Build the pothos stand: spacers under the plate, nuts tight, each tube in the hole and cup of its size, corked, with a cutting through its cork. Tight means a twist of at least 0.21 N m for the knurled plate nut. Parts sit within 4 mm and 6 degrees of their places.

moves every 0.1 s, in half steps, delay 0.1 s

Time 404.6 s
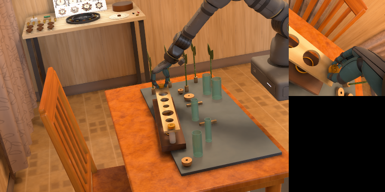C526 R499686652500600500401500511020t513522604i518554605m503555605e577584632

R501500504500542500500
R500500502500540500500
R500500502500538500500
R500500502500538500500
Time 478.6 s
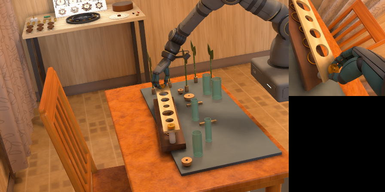C526 R500686653500600499413499450018t509524604i519554605m503554605e574589640

R500500500500524500500
R498500500502520500500
hold
hold
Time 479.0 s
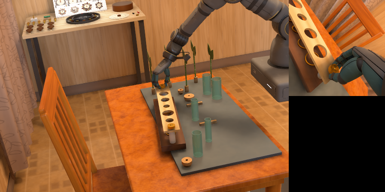C526 R500686653500600499408499462019t509523604i517555605m503554605e575588638

R500500502500504500500
hold
Rt513532486
hold
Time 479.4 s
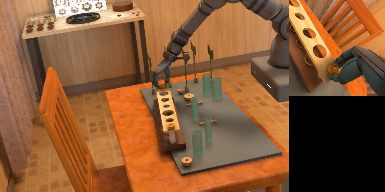C526 R500686653500600500407500464019t509523604i517555605m503554605e575587638

hold
R498500502500506500500
R498500502500512500500
R498500502500520500500t514532485
R500500500500526500500
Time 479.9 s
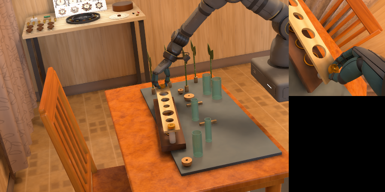C526 R500686653500600500406500467019t509523604i517555605m503554605e575587638

R500500500500526500500
R500500500500520500500
R500500500500512500500
hold
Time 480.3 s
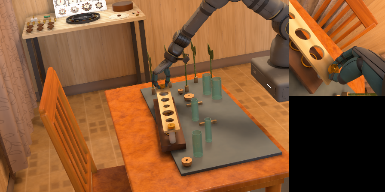C526 R500686653500600500402500479019t509523604i517555605m503554605e576586636

hold
Rt504529487
Rt495527487i501480492m501490496
R501498504500502500500t493509496i501489496m501495499
